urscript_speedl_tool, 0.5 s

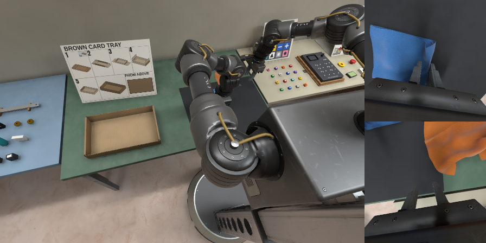R 429 745 729, 0 100 0, -29 0 96, 38. L 246 809 559, -1 100 3, 24 3 -97, 19. Base. Camera 1606, 4 88 48, 100 -4 0

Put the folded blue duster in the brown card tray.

speedl(in_tool([0.000, 0.000, 0.000, 0.00, 0.00, 0.00]), a=5) # right
rq_move(166) # right
speedl(in_tool([0.000, -0.012, 0.000, -0.01, 0.00, 0.00]), a=5) # left
rq_move(238) # left
set_base([0.000, 0.000, 0.000])
